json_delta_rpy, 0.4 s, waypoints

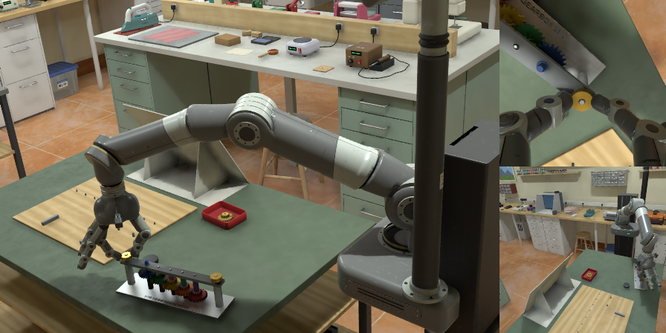R 698 337 109, 0 0 -100, 61 79 0, 21, tips 0 -24 175, 30 111 168, 0 20 177, -30 111 167. Base. Camera -591 1182 1042, 63 -65 -43, -74 -66 -8

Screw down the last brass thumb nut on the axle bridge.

{"arm": {"position": {"x": 0.7, "y": -1.6, "z": -0.2}, "rotation": {"roll": -0.1, "pitch": 0.0, "yaw": -47.3}, "grip": 0.04, "thumb": {"thumb_x": 0.0, "thumb_y": 11.6, "thumb_z": -3.9}, "index": {"index_x": 0.0, "index_y": -9.9, "index_z": 6.2}, "middle": {"middle_x": 0.0, "middle_y": -15.6, "middle_z": -6.2}, "ring": {"ring_x": 0.0, "ring_y": -12.8, "ring_z": 7.8}}, "base": {"forward": 0.0, "left": 0.1, "turn_left": 0.0}}
